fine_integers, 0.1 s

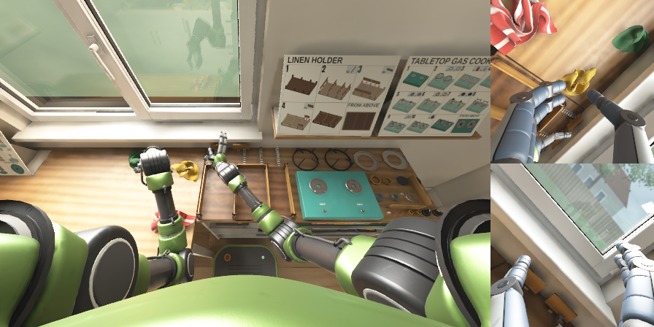R 656 155 995, 98 19 7, 6 -60 80, 126, tips 0 -74 145, 12 72 146, -12 72 147. L 475 363 1042, 20 16 -97, 75 61 26, 32, tips 0 31 146, 12 -18 147, -12 -18 146. Base. Head 0 58. Camera 102 1 1678, 53 0 -85, 0 -100 0
65564,15504,99475,15645,9777,18507,12610,0,-7358,14528,1152,7199,14644,-1151,7204,14666,47523,36350,104196,12939,27163,3596,3188,0,3092,14555,1151,-1827,14671,-1152,-1786,14648,0,0,0,-13,10129

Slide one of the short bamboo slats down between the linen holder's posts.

66397,16047,100066,19661,6789,18518,12572,0,-7360,14529,1152,7219,14676,-1151,7240,14654,47520,36354,104194,12941,27163,3605,3152,0,3148,14566,1151,-1897,14677,-1152,-1775,14652,7,2,1,-11,10128
